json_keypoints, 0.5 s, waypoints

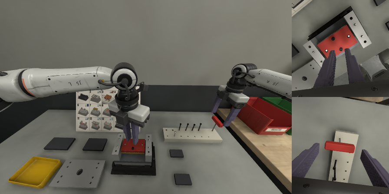R 566 -417 151, 0 0 -100, -100 2 0, 97. L 407 52 185, 0 0 -100, -46 -89 0, 22. Base. Camera 160 -1 527, 86 -1 -51, -1 -100 0
{"right": {"points": [565.7, -417.3, 271.2, 624.2, -417.9, 151.1, 506.9, -415.6, 151.3]}, "left": {"points": [406.6, 51.9, 304.5, 397.0, 33.1, 184.5, 416.4, 70.3, 184.5]}, "base": [0.0, 0.0, 0.000]}

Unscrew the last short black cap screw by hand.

{"right": {"points": [565.4, -417.5, 271.2, 623.9, -418.1, 151.2, 506.5, -415.8, 151.3]}, "left": {"points": [402.9, 52.9, 257.7, 385.2, 41.0, 137.8, 420.0, 64.4, 137.6]}}
